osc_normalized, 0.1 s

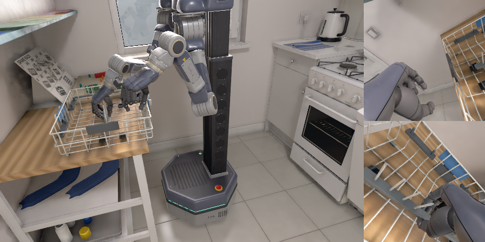R 476 158 868, -6 -6 -100, 99 10 -6, 13, tips 14 35 124, 21 63 126, 4 64 125, -12 64 122, -28 59 109. L 344 421 1008, 17 0 -98, -95 -26 -17, 17, tips 15 -24 124, 15 -69 125, 6 -43 75, -10 -41 66, -21 -40 59. Base. Camera 339 1112 1328, -19 -85 -50, -97 25 -6

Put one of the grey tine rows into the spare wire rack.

[-0.003, 0.000, -0.008, 0.000, 0.000, 0.000, 1.00, 0.000, 0.000, 0.000, 0.000, 0.000, 0.000, 0.000, 0.000, 0.000, 0.000, 0.000, 0.000, 0.000, 0.000, 0.000, 0.000, 0.000, 0.000, 0.000, 0.000, 0.000, 0.65, 0.000, 0.000, 0.000, 0.000, 0.000, 0.000, 0.000, 0.000, 0.000, 0.000, 0.000, 0.000, 0.000, 0.000, 0.000, 0.000, 0.000, 0.000]
